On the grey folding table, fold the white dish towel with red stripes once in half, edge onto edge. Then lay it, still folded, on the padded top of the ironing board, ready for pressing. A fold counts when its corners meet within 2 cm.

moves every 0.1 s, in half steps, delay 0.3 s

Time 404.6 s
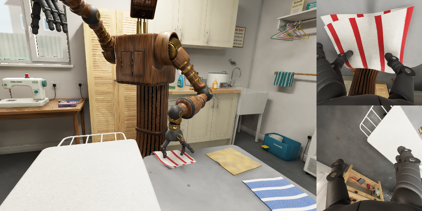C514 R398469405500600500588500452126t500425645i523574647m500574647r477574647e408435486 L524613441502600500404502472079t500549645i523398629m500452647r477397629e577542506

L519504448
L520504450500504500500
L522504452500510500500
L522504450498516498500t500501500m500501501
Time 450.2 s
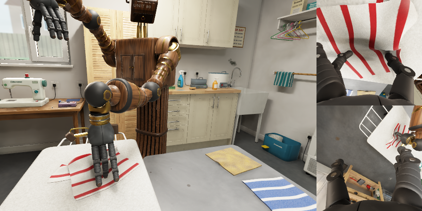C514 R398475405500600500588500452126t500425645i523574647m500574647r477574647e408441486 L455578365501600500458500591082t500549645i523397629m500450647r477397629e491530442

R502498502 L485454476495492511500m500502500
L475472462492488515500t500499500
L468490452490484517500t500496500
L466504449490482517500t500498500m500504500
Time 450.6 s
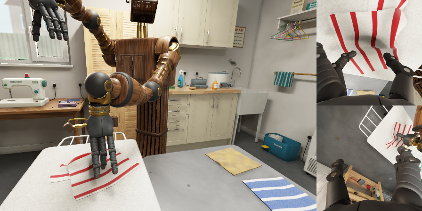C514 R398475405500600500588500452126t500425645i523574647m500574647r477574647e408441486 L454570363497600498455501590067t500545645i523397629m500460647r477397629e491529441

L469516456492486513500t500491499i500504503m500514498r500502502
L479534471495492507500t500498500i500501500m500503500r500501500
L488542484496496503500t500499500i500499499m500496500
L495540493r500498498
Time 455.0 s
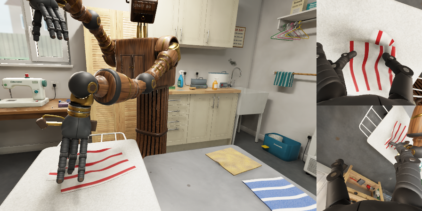C514 R398475405500600500588500452126t500425645i523574647m500574647r477574647e408442486 L435569355480597489456501590063t500542645i523397629m500461646r477402633e485519438

L492494501t500495500m500505500
L475486503498500504500
L461482503497502506500t500495500m500505500
L457482503497502506500t500495500m500505500
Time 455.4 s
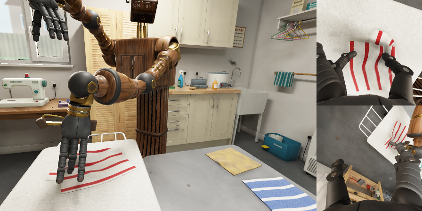C514 R398475405500600500588500452126t500425645i523574647m500574647r477574647e408442486 L435569355480597489456501590062t500541645i523397629m500461646r477402633e485519438

L460480501497500506500t500495500m500505500
L466482502497500506500t500495500m500505500
L477488503497500506500t500495500m500505500
L490492503t500495500m500505500
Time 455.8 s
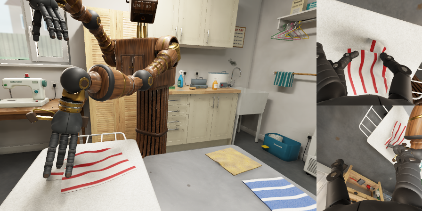C514 R398475405500600500588500452126t500425645i523574647m500574647r477574647e408442486 L426566355477597488456501590050t500535645i523397629m500467646r477402633e481515438

L496498501t500495500m500505500
R498500500 L496500499t500495500m500505500
Lt500495500m500505500
Lt500495500m500505500
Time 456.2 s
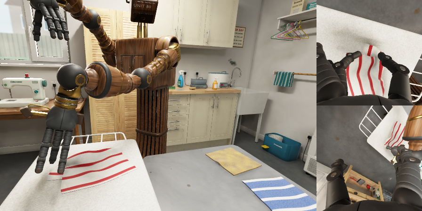C514 R398475405500600500588500452126t500425645i523574647m500574647r477574647e408441486 L423563356474596486456501590039t500530645i523397629m500473646r477402633e479514438

Lt500495500m500505500
Lt500495500m500505500
L506498501t500495500m500505500
Lt500495500m500505500
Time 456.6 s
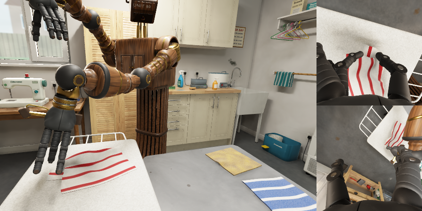C514 R398475405500600500588500452126t500425645i523574647m500574647r477574647e408441487 L422564356474596486456501590028t500525645i523397629m500479646r477402633e479513438

L504500501t500495500m500505500
Lt500495500m500505500
Lt500495500m500505500
Lt500495500m500505500
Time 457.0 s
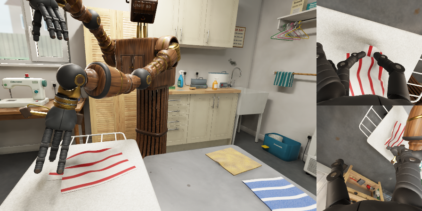C514 R398475405500600500588500452126t500425645i523574647m500574647r477574647e408441487 L423563355474596486456501590017t500519645i523397629m500485647r477402633e479514438

Lt500495500m500505500
Lt500495500m500505500
R500500500 L500500500t500495500m500505500
R500510500e498516498 L500510500t500495500e498510500
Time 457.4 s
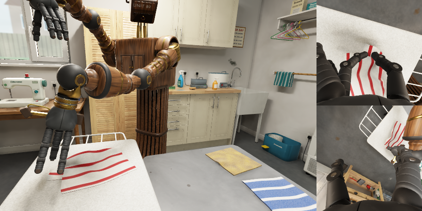C514 R398475405500600500588500452126t500425645i523574647m500574647r477574647e408441487 L423564356474596486456501590006t500514645i523397629m500490647r477402633e479514438

R500526502e498532498 L500524500t500499499m500502499e500526500
R500540502e500538500 L500540500t500495498i500502502m500509496r500497497e500540500
R502540502e500540502 L500540502t500496498i500505505m500507497r500499499e500544500
R502532502e500540500 L500532502i500506505r500501500e500538500
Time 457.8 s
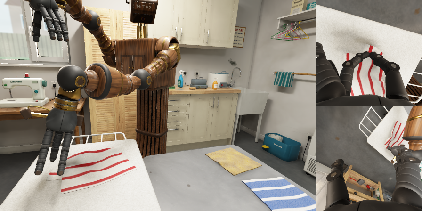C514 R398477405500600500588500452126t500425645i523574647m500574647r477574647e408442486 L423565355474596486456501590000t500509645i523397629m500494647r477402633e479515438

R502520500e499536496 L502520500i500506505e500524500
Lr500499499
Li500504503
Lt500497499m500505498r500497498
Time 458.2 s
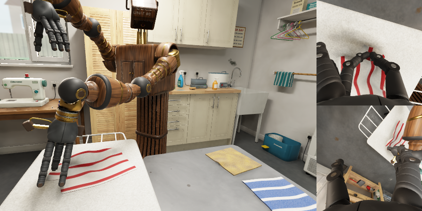C514 R398485405500600500588500452126t500425645i523574647m500574647r477574647e408451487 L422574356474596486456501590000t500509645i523402633m500495646r477405636e479524439

R502500502
L500500500i500502501
R498500502 L498508502497498496500i500502501
L496518503490496487500i500502501
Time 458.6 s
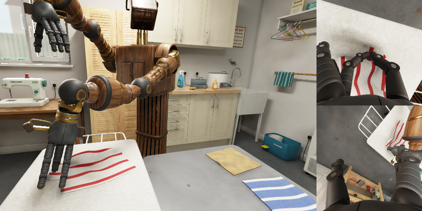C514 R398485405500600500588500452126t500425645i523574647m500574647r477574647e407453486 L423574356474596486456501590000t500509645i523406636m500495647r477406637e479525438

R500498502 L495518505488496486500
L498506504t500498499m500504498
L500500500496498498500t500495497i500499500m500508496
Lt500489495i500501501m500517491
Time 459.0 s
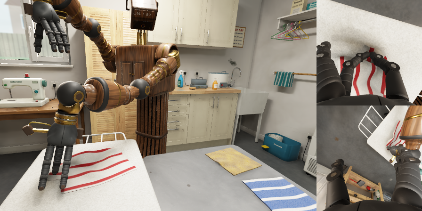C514 R398486405500600500588500452126t500425645i523574647m500574647r477574647e408452487 L422577356480596482455507589000t500509645i523409638m500495647r477404635e478526440

L502500500500500500500t500485492i500505503m500523486r500503502
L500502502i500505503m500523487r500504503
Lt500485493i500506503r500505503
L500502500i500506503r500505503
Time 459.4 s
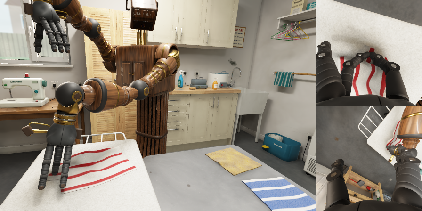C514 R398486405500600500588500452126t500425645i523574647m500574647r477574647e408452486 L422577356482596479454511588000t500508644i523409638m500496646r477404635e477528441

Li500506503r500505503
L500502500i500506503r500506504
L500502500i500505502r500506504
L500504500
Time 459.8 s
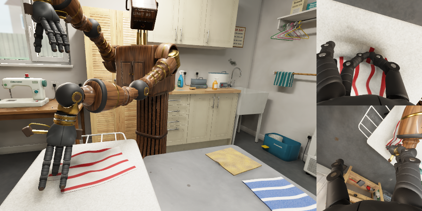C514 R398485405500600500588500452126t500425645i523574647m500574647r477574647e408452487 L422578356482596479454510588000t500508644i523416642m500496646r477411639e477528441

Li500502501r500501500
L502504500
L498504500r500500499
Lr500503501
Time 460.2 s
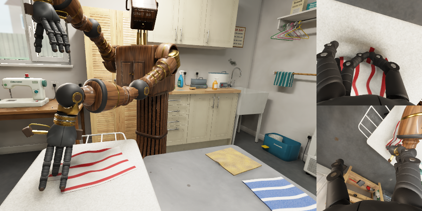C514 R398485405500600500588500452126t500425645i523574647m500574647r477574647e408452486 L422578356482596479454510588000t500507644i523422645m500496646r477417643e477527441

Lr500504502
L503504494500498500500r500505502
L506504487500494502500
L509504479500492502500
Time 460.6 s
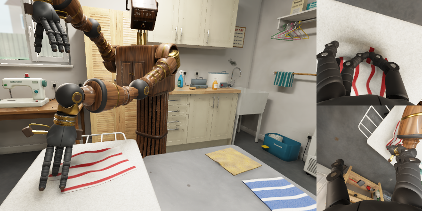C514 R398485405500600500588500452126t500425645i523574647m500574647r477574647e408452487 L422578356482596479454510588000t500507644i523422645m500496646r477418643e477527441

R502500498 L513504475500492502500
L515504476498492502500
L513504475498492502500
L511504477500492502500
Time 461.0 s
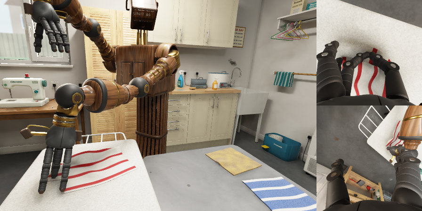C514 R398485405500600500588500452126t500425645i523574647m500574647r477574647e408452487 L423578353482596478450510586000t500507644i523422645m500496646r477423645e477524440

L511502477500490502500
L510502481498492502500
hold
hold
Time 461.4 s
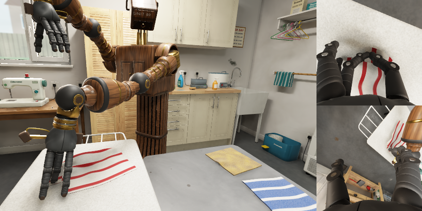C514 R398485405500600500588500452126t500425645i523574647m500574647r477574647e408452487 L426578348482596477445509583000t500507644i523422645m500496646r477423645e478519436

hold
hold
hold
hold
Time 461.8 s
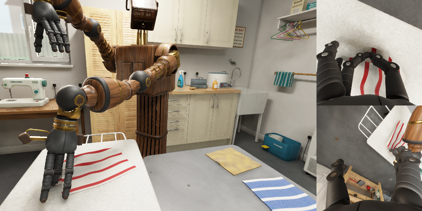C514 R398485405500600500588500452126t500425645i523574647m500574647r477574647e408452487 L427578346481595475443510581000t500507644i523422645m500496646r477423645e478517435

L503504494498498500500
L510504487496496501500
R500500500 L514504482494494503500
L517504480494492503500
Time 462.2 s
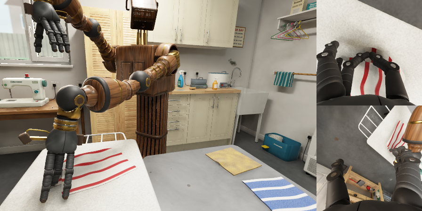C514 R398485405500600500588500452126t500425645i523574647m500574647r477574647e408452486 L427578346482595475443510581000t500507644i523422645m500496646r477423645e479517435

R500500498 L517504478494490501500
R501502496 L517504476492490501500
L519504478492492501500
L517502480494492501500
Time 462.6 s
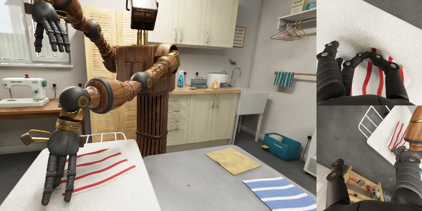C514 R398485405500600500588500452126t500425645i523574647m500574647r477574647e407453486 L429578342481594470439512578000t500507644i523422645m500496646r477423645e480518435

L512502485494494501500
L507502493
L500502500
hold
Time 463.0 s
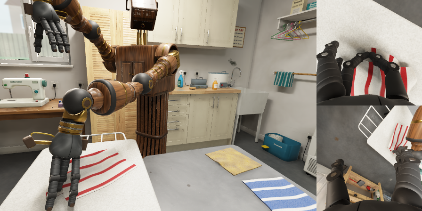C514 R398486405500600500588500452126t500425645i523574647m500574647r477574647e407455486 L433578338482592464433515573000t500507644i523422645m500496646r477423645e482519435

hold
L500502500
L500496500
L500486502
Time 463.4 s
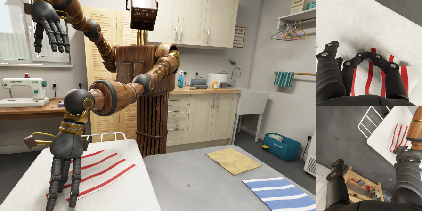C514 R398485405500600500588500452126t500425645i523574647m500574647r477574647e408453486 L433578337482591463433516573000t500507644i523422645m500496646r477423645e482521435

L500476502
L500470502502498502500
L500474502
L500484502500500500500
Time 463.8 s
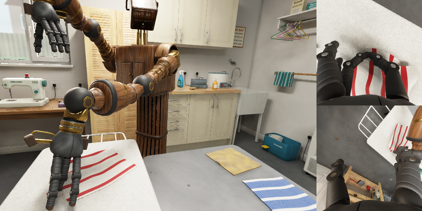C514 R398486405500600500588500452126t500425645i523574647m500574647r477574647e408452486 L433576337482591463433516573000t500507644i523422645m500496646r477423645e482521435

Lt500489494i500503501m500519489r500503501
L500500500t500496498i500507503m500510496r500507503
Lt500500499i500502501m500503498r500502501
L503492504502498500500t500503500i500497499m500499500r500497499
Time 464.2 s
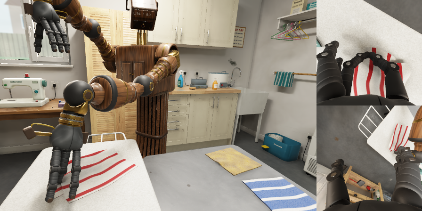C514 R398485405500600500588500452126t500425645i523574647m500574647r477574647e408452486 L433572338482591464433516572000t500507644i523422645m500496646r477423645e482522435

L511478511506498499500t500515501i500486493m500485501r500485493
L514470516510496497500t500528501i500481489m500470501r500481490
L514468518510496497500t500530500i500481489m500467500r500479487
L514470520512496500500i500483489r500487491
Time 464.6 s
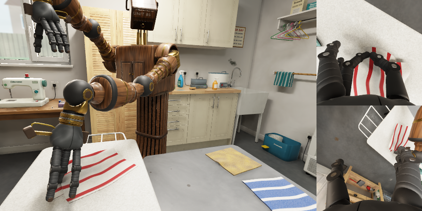C514 R398486405500600500588500452126t500425645i523574647m500574647r477574647e408453486 L434571338482592465432515572000t500510644i523424646m500494646r477424646e482522435

L513472522512496500500i500490492m500489499r500489492
L511472524512496498500i500495495
L511474528514496498500t500501500i500496496
L509476527514496500500i500498498
